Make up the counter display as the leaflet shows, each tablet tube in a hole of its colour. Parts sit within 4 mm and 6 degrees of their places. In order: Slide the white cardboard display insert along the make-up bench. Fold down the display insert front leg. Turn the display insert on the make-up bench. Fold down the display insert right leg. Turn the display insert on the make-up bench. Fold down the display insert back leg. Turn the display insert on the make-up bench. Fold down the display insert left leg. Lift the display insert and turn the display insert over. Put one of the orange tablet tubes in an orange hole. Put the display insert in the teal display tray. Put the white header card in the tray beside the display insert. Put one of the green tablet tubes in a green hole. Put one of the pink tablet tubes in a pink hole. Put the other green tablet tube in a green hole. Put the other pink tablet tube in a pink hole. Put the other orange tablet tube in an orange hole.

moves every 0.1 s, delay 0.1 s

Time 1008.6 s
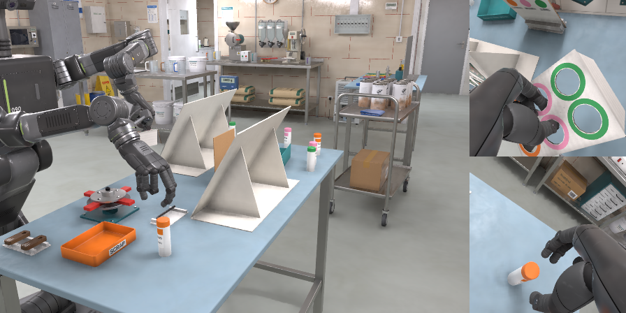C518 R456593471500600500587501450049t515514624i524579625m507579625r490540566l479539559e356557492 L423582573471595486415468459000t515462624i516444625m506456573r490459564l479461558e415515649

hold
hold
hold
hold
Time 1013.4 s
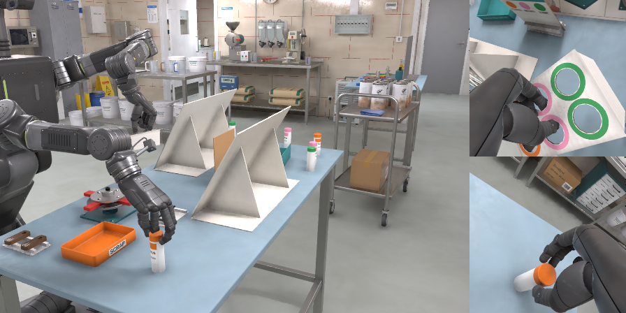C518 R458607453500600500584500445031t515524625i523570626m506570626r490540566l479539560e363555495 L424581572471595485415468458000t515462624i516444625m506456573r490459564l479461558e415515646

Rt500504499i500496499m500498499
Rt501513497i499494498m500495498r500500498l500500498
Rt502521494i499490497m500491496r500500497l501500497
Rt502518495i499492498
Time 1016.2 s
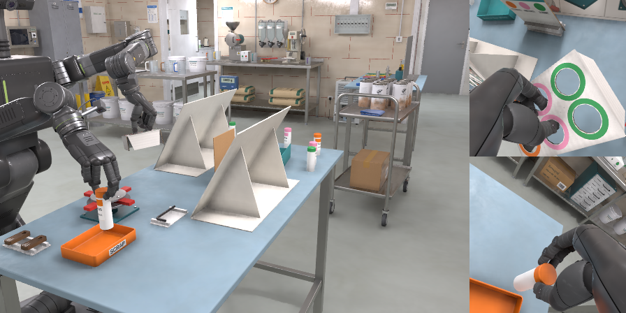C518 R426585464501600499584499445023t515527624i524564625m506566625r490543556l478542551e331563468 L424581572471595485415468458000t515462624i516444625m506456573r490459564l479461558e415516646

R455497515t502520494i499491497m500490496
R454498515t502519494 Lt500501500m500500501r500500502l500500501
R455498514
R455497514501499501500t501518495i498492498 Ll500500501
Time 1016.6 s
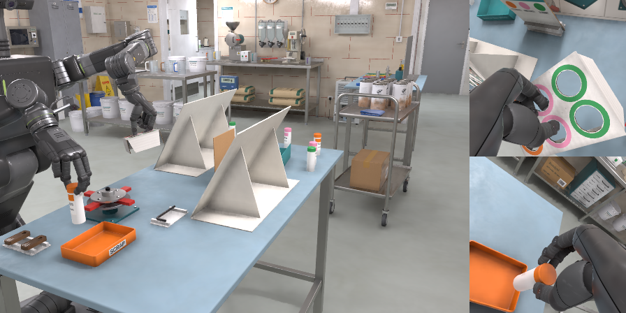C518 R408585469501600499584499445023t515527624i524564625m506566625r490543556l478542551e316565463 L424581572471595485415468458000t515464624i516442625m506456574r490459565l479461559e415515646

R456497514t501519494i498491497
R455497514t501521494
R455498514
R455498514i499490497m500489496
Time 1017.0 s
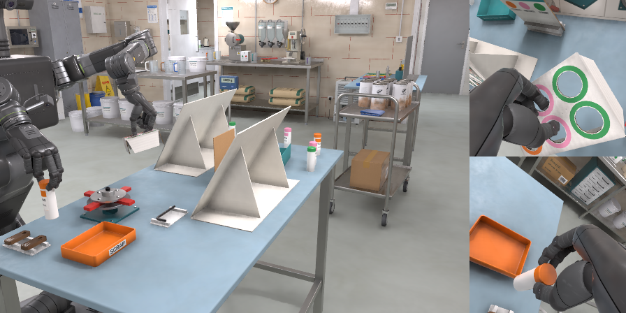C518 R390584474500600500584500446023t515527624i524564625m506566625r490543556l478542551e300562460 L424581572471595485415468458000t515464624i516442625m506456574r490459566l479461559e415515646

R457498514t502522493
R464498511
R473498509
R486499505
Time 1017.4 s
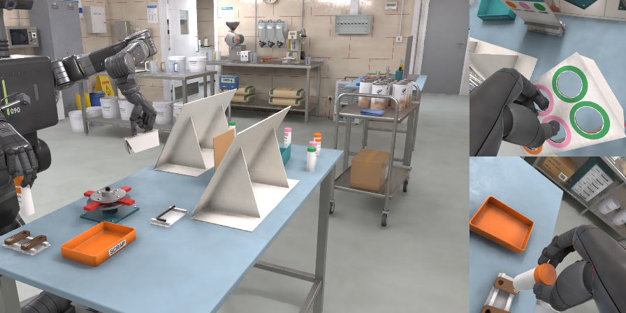C518 R374584479500600500584500446023t515527624i524564625m506566625r490543556l478542551e284554459 L424581572471595485415468458000t515464624i516442625m506456574r490459566l479461559e415515646

R495499503t502521494
hold
hold
hold
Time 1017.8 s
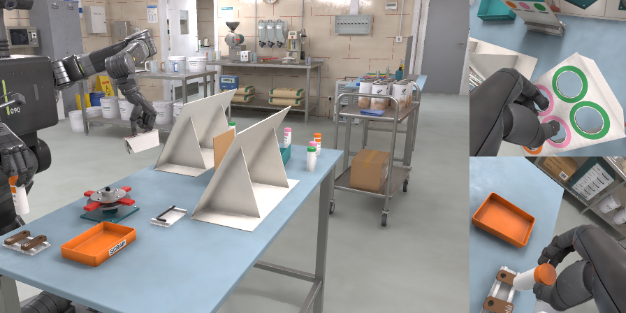C518 R372584480500600500584500446023t515527624i524564625m506566625r490543556l478542551e280551459 L424581572471595485415468458000t515464624i516442625m506456574r490459566l479461559e415515646

hold
Rt502520494i498491498m499490496
R501498501
hold
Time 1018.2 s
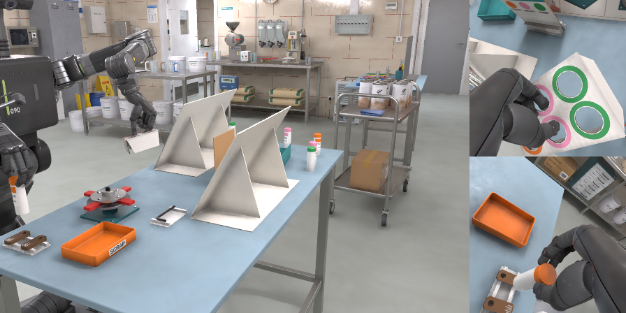C518 R372584480500600500584501446023t515527624i524564625m506566625r490543556l478542551e280551459 L424581572471595485415468458000t515464624i516442625m506456574r490459566l479461559e415515646

hold
Rt502518494i498492497
Rt502518495
Rm500491497
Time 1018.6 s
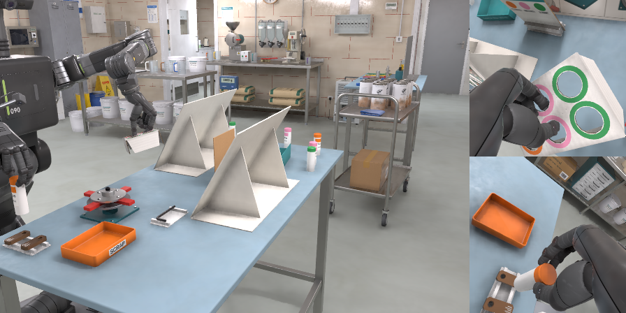C518 R373584480500600500584501446023t515527624i523564625m506566625r490543556l478542551e280552459 L424581572471595485415468458000t515464624i516442625m506456574r490459566l479461559e415515646

Rt501514496i499494498m500493497 L500502501
Rt501516496i499493498m500492497 L500507502
L500513502
R500499501t501517495i499492498m500491497 L501519503
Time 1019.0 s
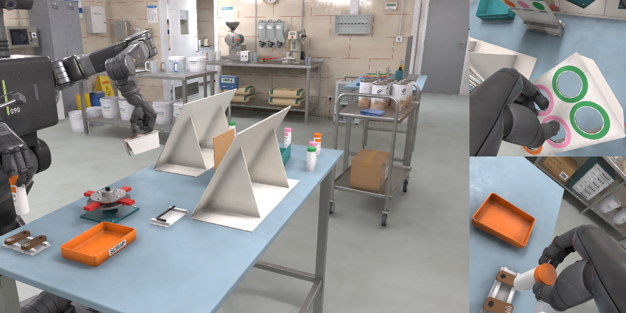C518 R372584480500600500584501446023t516527624i523565625m506566625r490543556l478542551e280552459 L424583572471595485415468458000t515464624i516442625m506456574r490459566l479461559e415516646

L502523503500501500500
L502524503500501501500
Rt500517495 L502524502
L501524502
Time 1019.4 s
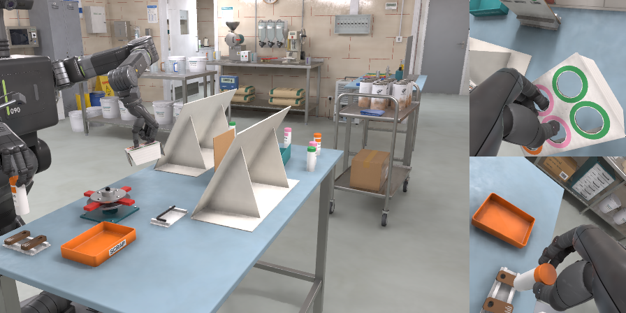C518 R373584480500600500584501446023t516527624i523565625m506566625r490543556l478542551e280552459 L424593573470594485415467459000t515464624i516442625m506456574r490459566l479461559e417521646

L501524502500501500500
L501524502e502510496
L502524502
L502524502500501500500
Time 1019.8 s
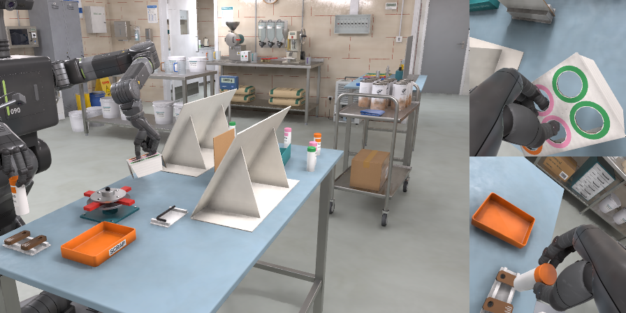C518 R373584480500600500584501446023t515527624i523565625m506566625r490543556l478542551e280552459 L425603573470594486415467459000t515464624i516442625m506456574r490459566l479461559e418526645

L502521502
L501516502
L500512502500500500500
L500508502
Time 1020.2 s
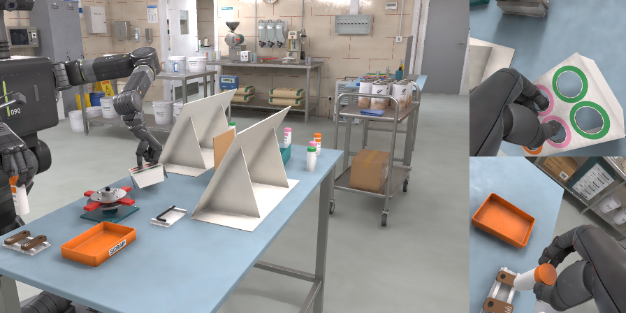C518 R373584480500600500584501446023t515527624i523565625m506566625r490543556l478542551e281552459 L426611573470594486415467460000t515464624i516442625m506456574r490459566l479461559e419531644

Rt501516496 L500506502
L500505501
L500505501
L500505501
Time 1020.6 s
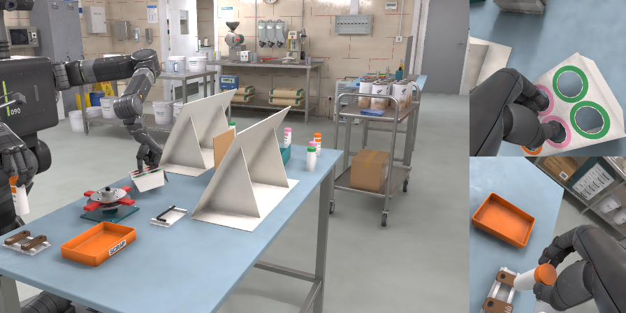C518 R373584480500600500584501446023t515527624i523564625m506566625r490543556l478542551e281552459 L426614573470594487415467460000t515464624i516442625m506456574r490459566l479461559e419533643

L499505502
L499506502
L499506501
L500505501
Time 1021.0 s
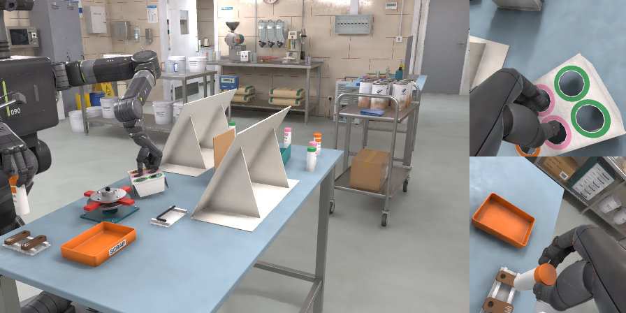C518 R373584480500600500584501446023t515527624i523564625m506566625r490543556l478542551e281552459 L426616574470594487415467460000t515464624i516442625m506456574r490459566l479461559e419534643

L500505501
Rt500515496i499493499 L500505501
L499504501
Le500499498
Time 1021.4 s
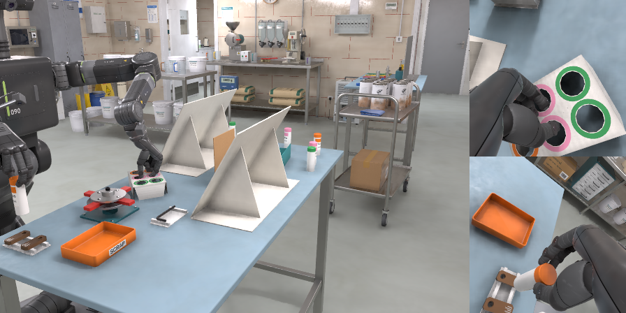C518 R373584480500600500584501446023t515527624i523564626m506566625r490543556l478542551e281552459 L426619574470594487415467460000t515464624i516442625m506456574r490459566l479461559e419536643

Ri499494498m500492497
Rt501514496
Rt501513497
Rm501493497
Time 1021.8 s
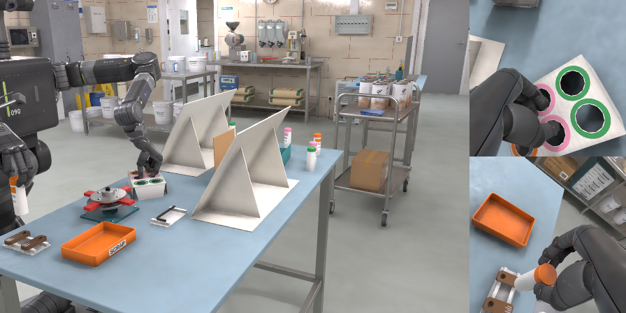C518 R373584480500600500584501446023t515527624i523564626m506566625r490543556l478542551e281553459 L426619574470594487415467460000t515464624i516442625m506456574r490459566l479461559e419535642

hold
Rt501514496m500492497 L500500502t500495500i500503500
L500502502
Lt500495500i500504500
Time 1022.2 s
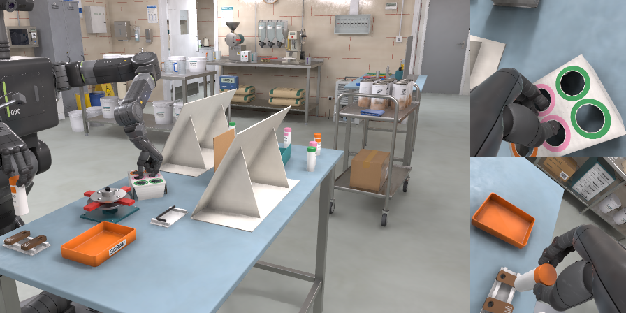C518 R373584480500600500584501446024t515527624i523564626m506566625r490543556l478542551e281553459 L426619574470594487415467460000t515463625i516443625m506456574r490459566l479461559e419535642

Rt501515496 L501501501t501500500i500504500
Rt501516496 Lt501496499i501503499
Ri499493498m500491497 Lt501491497i501507497m500500497r500500497l500500498
Lt501488496i501509496
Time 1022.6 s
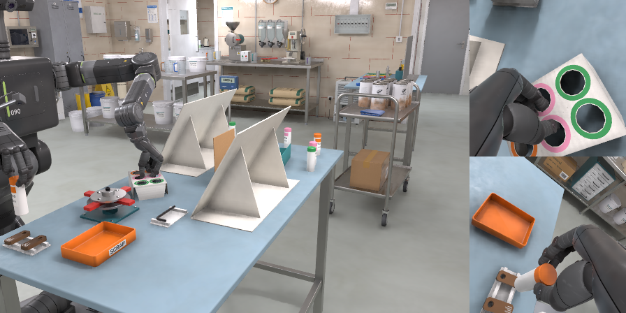C518 R373584480500600500584501446023t515527624i523564626m506566625r490543556l478542551e281553459 L426620574470594487415467460000t515462625i516446625m506456574r490459566l479461559e419536642

Lt501489496m500500497r500500497l501500497
Lt501489496i501508497m500500497r500500497
L499499501m500500497r500500497l501499498
Lm500500497l500500498
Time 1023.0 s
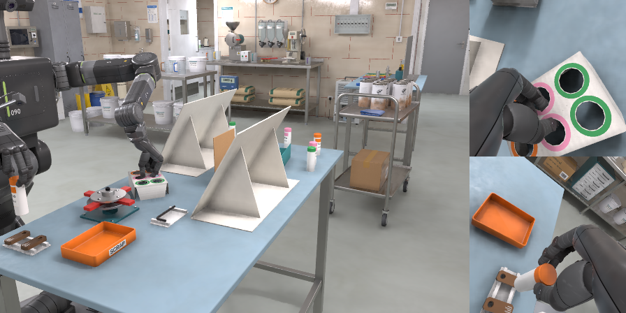C518 R373584480500600500584501446023t515527624i523564626m506566625r490543556l478542551e281553459 L426620574470594487415467460000t515459624i517447624m506456570r490459562l480461556e419536642

Lm500500497r500500497l500500498
hold
Lm500500497r500499497l500500498
hold
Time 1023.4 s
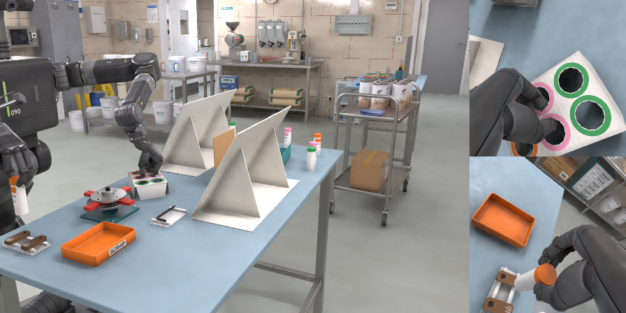C518 R373584480500600500584501446023t515527624i523564626m506566625r490543556l478542551e281553459 L426620574470594487415467460000t515459624i517447624m506456567r490459559l479461554e419536642

L500498501m500500497r500499498l500499498
L500493502m500500497r500499498
L500485502m500499498
L500477501r499499499l500499499
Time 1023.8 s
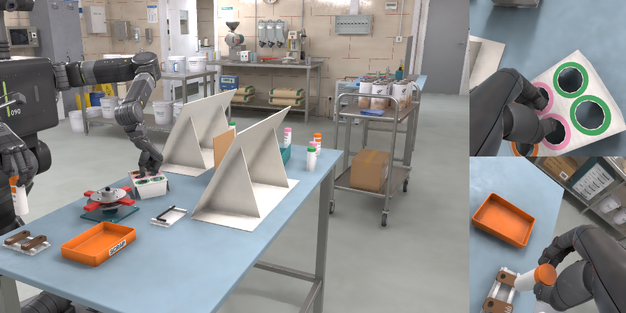C518 R373584480500600500584501446023t515527624i523564626m506566625r490543556l478542551e281553459 L426618574470594487415467460000t515459624i517447624m506456563r490458557l479460552e419535642

L500470501r499499499
L499467501t501495498i501504499
L498467502t501495499m500501501r500500501e497482504
L496467501l500500501
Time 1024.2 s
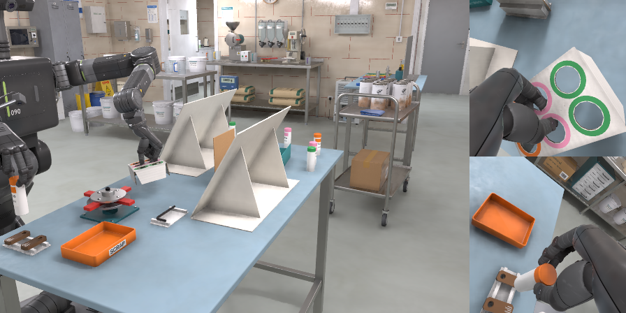C518 R373584480500600500584501446023t515527624i523564626m506566625r490543556l478542551e281553459 L426607574470594486415467460000t515459624i517447625m506455563r490457556l478459551e419530645

Rt502515496i499494498m500492497 L495467501m500501502
L493467502i500504499
L492467502t501494498
L492467503t501493497i501506498e494481503
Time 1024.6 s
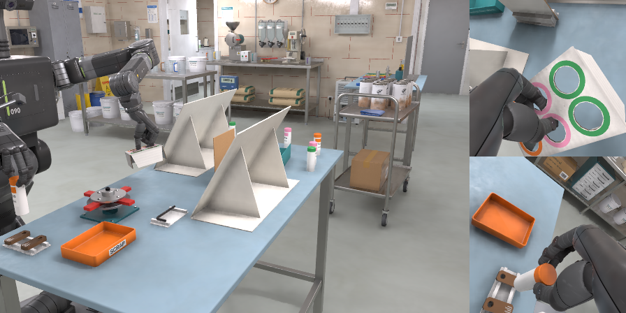C518 R373584479500600500584501446023t515527624i523564625m506566625r490543556l478542551e280552459 L424594574470594486415467460000t515459624i517446625m506456565r490458557l478459552e417523646

Rt502517495i499493498m500491496 L492469503t501491497i501508497m500499499
L492474503t501493498i501506498r500500499l500500499
L494481501t501492497i501507497m500499498
L496490501t501493497i501505498m500500499
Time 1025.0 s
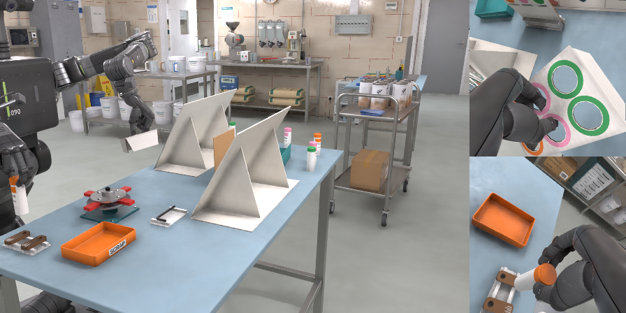C518 R372584480500600500584501446023t516527624i524564625m507566625r490543556l478542551e281553459 L421583574470594486415467460000t515459624i516447625m507455564r490458557l478459552e415517648

Rt501518495i499492498 Lt501492497i501507498r500499499
Lt501495498i501503499r500499500
Rm499490497 Lm500500501r500500501l501500501
hold
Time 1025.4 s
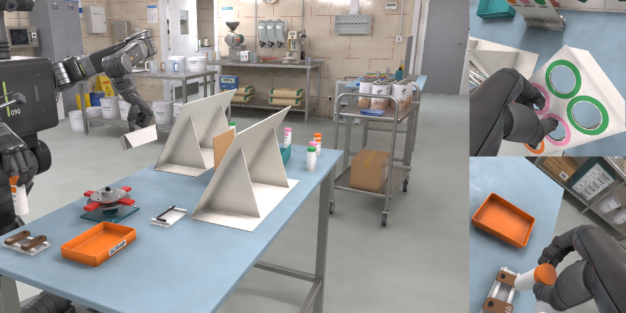C518 R373584480500600500584501446023t515527624i524564625m507566625r490543556l478542551e281553459 L420581574470594487415467460000t515458624i517447625m507455563r490457556l478459551e415516648

Li500504499
Lm500501501
Rt501517496i499493498m500491497 Ll500500501 B494504498
Rt501516496 B484512496
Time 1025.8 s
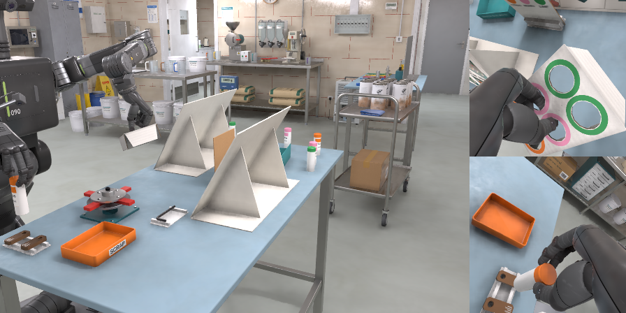C518 R372584480500600500584501446023t515527624i524564625m506566625r490543556l478542551e281553459 L420581574470594487415467460000t515458623i516446625m507456564r490457557l478459552e415516648

L498498504500500500500 B474520493
R496495507499500499500t501515496i499494498m500492497 B465527491
B458532489
Rt501514496 B454536488
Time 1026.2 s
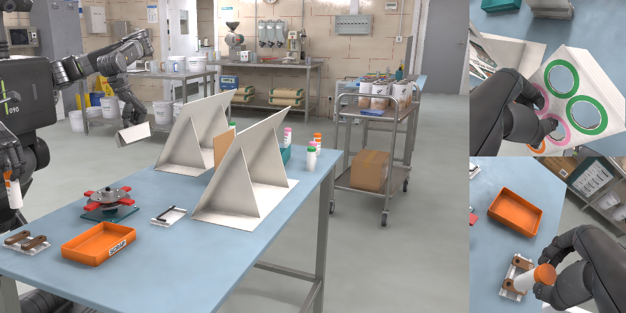C518 R362584492500600500583500444023t515527624i524564625m506566625r490543556l478542551e271553471 L412581586469594488414467462000t515458623i516446625m507456565r490457557l478459553e409516658

B451537488
L501500500 B453536488
B456534489
Rt501516496 B464528490
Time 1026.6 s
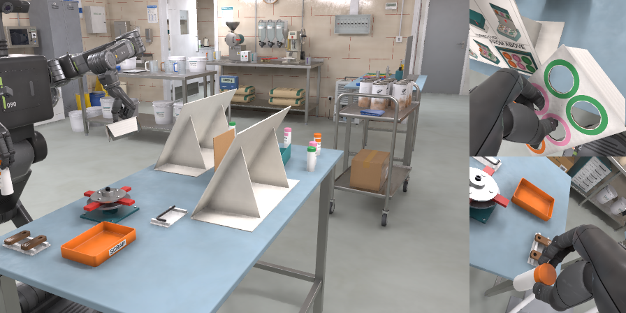C518 R345584514500600500581500441023t515527624i524564625m506566625r490543556l478542551e254553495 L398581605469594489412467465000t515458623i516446625m507456565r490457557l478459553e398516677

B471522492
B481514495
B492506498
B499503500
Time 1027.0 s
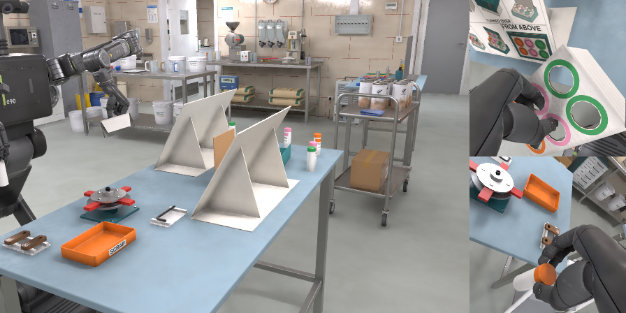C518 R336583526500600500579500439023t515527624i524564625m506566625r490543556l478542551e243553511 L391581617469594489412467467000t515458623i516446625m507456565r490457557l478459553e392516689

B500506500
B499512498
B498518497
B498523497
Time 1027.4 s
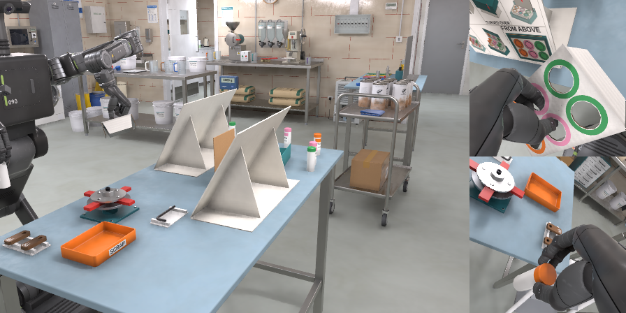C518 R337585527500600501579501439023t515527624i524564625m506566625r490543556l478542551e244553514 L393581617468594490412467467000t515458623i516446625m507456565r490457557l478459553e393516691

B497528497
B496533496
B496538496
B496542495
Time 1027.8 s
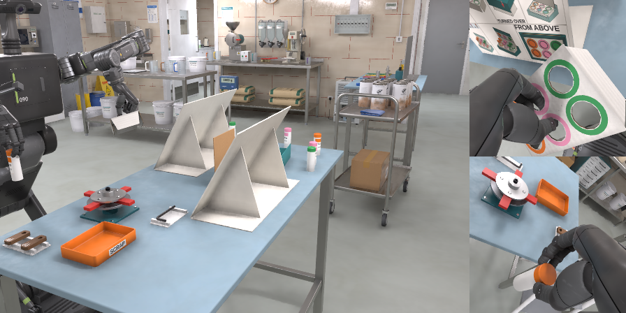C518 R341584540500600500578500438023t515527624i524564625m507566625r490543556l478542551e247553526 L397581629468594490411467468000t515458623i516446625m507456565r490457557l478459553e398516702

B496546495
B495550494
B495554493
B495557493
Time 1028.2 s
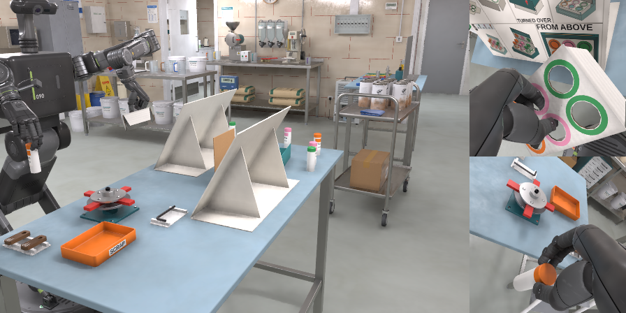C518 R347584558500600500577500437023t515527624i524564625m506566625r490543556l478542551e253553545 L405581647468594491411467470000t515458623i516446625m507456565r490457557l478459553e407516719

B494561493
B493563493
B493565492
B494568492
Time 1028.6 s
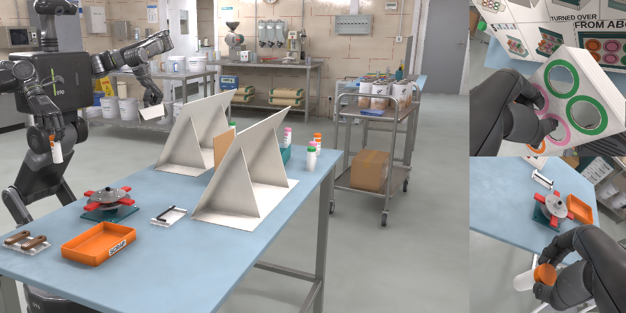C518 R355584582500600500576500435023t515527624i524564625m507566625r490543556l478542551e260553570 L415581670468594491410467472000t515458623i516446625m507456565r490457557l478459553e418516741

B494569492
B493570491
B493571491
B493571492
